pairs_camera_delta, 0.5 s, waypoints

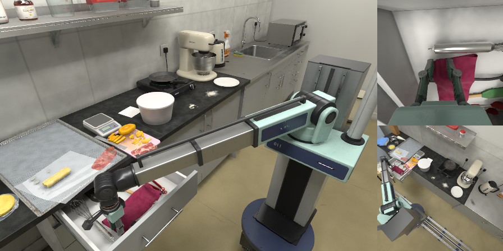R -275 395 887, 0 85 53, -78 -33 53, 30. Base. Camera 834, 0 -85 -53

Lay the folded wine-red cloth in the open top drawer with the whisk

position x=+0 y=+7 z=+5 rotation rx=-0.1 ry=+0.8 rz=+0.5 | base forward=+0 left=+0 turn_left=+0.0
